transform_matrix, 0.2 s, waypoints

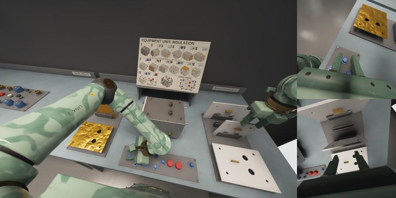R 433 -393 183, 0 -1 -100, 0 -100 1, 50. L 258 137 29, -12 70 -70, 98 17 1, 28. Base. Camera 128 14 574, 69 12 -71, 18 -98 0
right matrix: 1.000 0.001 0.005 0.433 0.001 -1.000 -0.010 -0.393 0.005 0.011 -1.000 0.183; gripper: 0.050
left matrix: -0.126 0.985 -0.120 0.258 0.693 0.174 0.700 0.137 0.710 0.005 -0.704 0.029; gripper: 0.028
base: 0.000 0.000 0.000

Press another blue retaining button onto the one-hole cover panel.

right matrix: 1.000 0.001 0.005 0.433 0.001 -1.000 -0.010 -0.393 0.005 0.010 -1.000 0.183
left matrix: -0.127 0.985 -0.116 0.258 0.695 0.172 0.698 0.137 0.707 0.008 -0.707 0.020
